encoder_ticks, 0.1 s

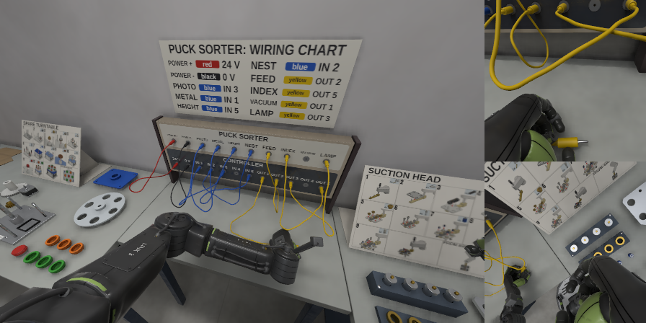R joints 54 92 -31 116 119 -88 103, 349 -306 326, -3 87 -49, 37 -44 -82, 14, tips 17 27 106, 17 67 108, 7 44 74, -10 40 66, -21 39 59. L joints 57 11 -96 96 8 -80 138, 475 -74 -3, 26 -45 -85, -87 -50 0, 12, tips 18 -28 106, 17 -66 107, 6 -44 74, -10 -40 66, -22 -39 59. Torso joints 474. Base. Head 15 35. Camera 107 20 610, 79 21 -57, 26 -97 0
2665,3095,1698,3368,3404,1049,3224,14,17,27,106,17,67,108,7,44,74,-10,40,66,-21,39,59,2699,2178,951,3137,2144,1140,3614,12,18,-28,106,17,-66,107,6,-44,74,-10,-40,66,-22,-39,59,474,0,0,2048,2218,2445

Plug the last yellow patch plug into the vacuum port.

2665,3093,1698,3367,3403,1048,3224,14,17,26,107,17,67,107,7,43,73,-10,40,66,-21,39,60,2696,2178,950,3133,2141,1146,3618,7,18,-32,106,18,-61,107,6,-44,75,-10,-40,66,-21,-39,59,474,0,0,2048,2217,2446
